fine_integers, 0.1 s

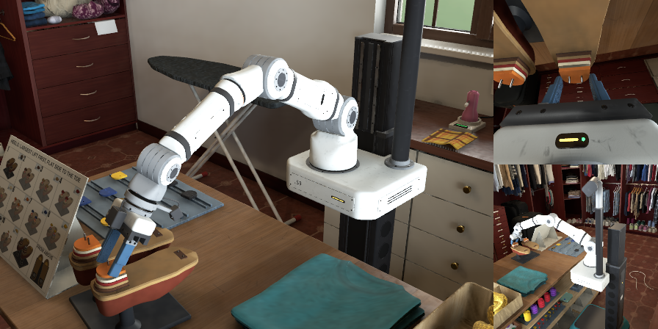R 890 101 182, 57 -8 -82, 12 99 -1, 49. Base. Camera 1305 980 806, -61 -68 -41, -74 68 -2
88969,10102,18225,1508,25247,-575,4944,0,0,0

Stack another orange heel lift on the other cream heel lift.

88793,10166,17816,1519,25331,-547,4006,0,-3,0
